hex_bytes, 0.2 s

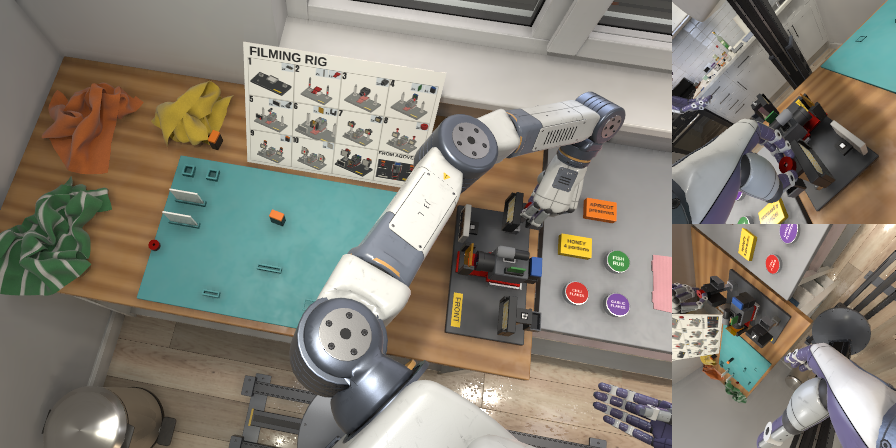R 456 861 -13, -94 -4 33, 4 97 24, 96, tips 15 -12 123, 21 106 124, 4 106 125, -13 107 122, -28 104 102. L 400 978 360, 0 100 -1, 34 0 94, 15, tips 17 -33 124, 25 -62 125, 7 -63 125, -10 -43 56, -22 -42 51. Base. Camera 1139, 0 95 31, 100 0 0

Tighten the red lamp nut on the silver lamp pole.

800800800800800800000800800800800800800800800800800800800800800800800800800800800800FFC800800800800800800800800800800800800800800800800800800
